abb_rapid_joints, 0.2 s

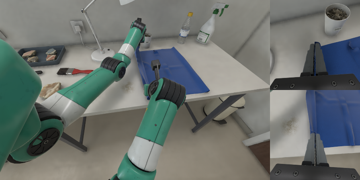R joints -53 74 48 -160 81 -25, 338 381 185, 10 70 -71, 99 -14 0, 2. L joints 52 75 43 159 75 26, 354 788 184, 13 73 -68, 99 -17 0, 2. Torso joints 60. Base. Head 80 50. Camera 214 76 553, 11 63 -77, 98 -17 0
T_ROB_R: MoveAbsJ [-52.7,73.6,48.2,-159.5,81.5,-24.7], vmax, fine, tool0;
T_ROB_R: g_MoveTo 1.8;
T_ROB_L: MoveAbsJ [51.9,74.6,43.4,158.8,75.2,25.5], vmax, fine, tool0;
T_ROB_L: g_MoveTo 2.3;
Set_torso [60.4];
Set_base [0.0,0.0,0.0];
Set_head [80.0,50.1];

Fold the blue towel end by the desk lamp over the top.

T_ROB_R: MoveAbsJ [-52.4,74.1,47.1,-159.6,80.6,-24.9], vmax, fine, tool0;
T_ROB_R: g_MoveTo 0.0;
T_ROB_L: MoveAbsJ [51.6,75.0,42.5,158.8,74.4,25.6], vmax, fine, tool0;
T_ROB_L: g_MoveTo 0.3;
